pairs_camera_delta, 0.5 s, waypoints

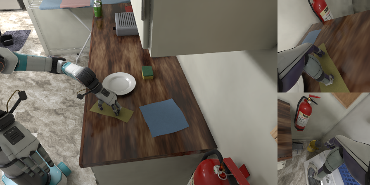R -310 193 580, 0 69 72, 79 44 -42, 93, tips 15 -10 122, 21 103 119, 4 105 123, -13 105 119, -28 101 98. L -152 94 977, 0 68 73, -94 -24 22, 76, tips 16 -2 122, 23 -93 122, 7 -92 123, -9 -31 78, -18 -32 70. Camera 785, 0 -69 -72

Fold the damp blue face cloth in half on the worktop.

R: position x=+1 y=+0 z=+1 | L: position x=-4 y=-18 z=+24 rotation rx=+0.8 ry=-11.3 rz=-10.8 grip=-1 thumb thumb_x=-2 thumb_y=+1 thumb_z=-1 index index_x=+0 index_y=+0 index_z=+0 middle middle_x=-1 middle_y=+1 middle_z=+0 ring ring_x=+0 ring_y=+1 ring_z=-1 little little_x=+0 little_y=+0 little_z=+1
